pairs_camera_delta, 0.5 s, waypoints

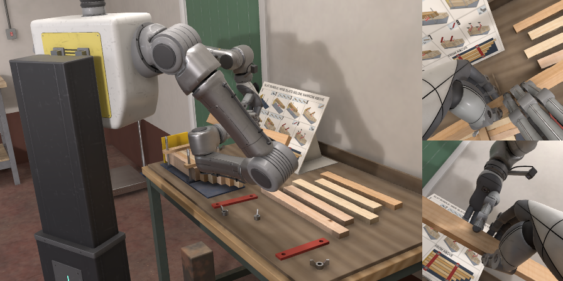R 128 -38 1707, 62 32 72, 39 -92 7, 30, tips 15 28 134, 25 74 135, 7 74 135, -11 74 131. L 118 -60 1745, -34 93 -14, -71 -35 -61, 12, tips 16 -36 134, 24 -64 135, 6 -65 135, -11 -65 131. Base. Camera 716, -8 -95 -31

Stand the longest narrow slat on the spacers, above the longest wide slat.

R: position x=-2 y=-1 z=-1 rotation rx=+0.0 ry=+0.1 rz=+0.0 grip=+2 thumb thumb_x=+0 thumb_y=-1 thumb_z=+0 index index_x=+0 index_y=+1 index_z=+0 middle middle_x=+0 middle_y=+1 middle_z=+0 ring ring_x=+0 ring_y=+1 ring_z=+0 | L: position x=+0 y=+0 z=+0 rotation rx=+0.0 ry=-0.1 rz=+0.0 grip=-12 thumb thumb_x=+2 thumb_y=-27 thumb_z=-11 index index_x=-2 index_y=+17 index_z=-7 middle middle_x=+0 middle_y=+9 middle_z=-4 ring ring_x=+0 ring_y=+5 ring_z=-2 | base forward=+0 left=+0 turn_left=+0.0
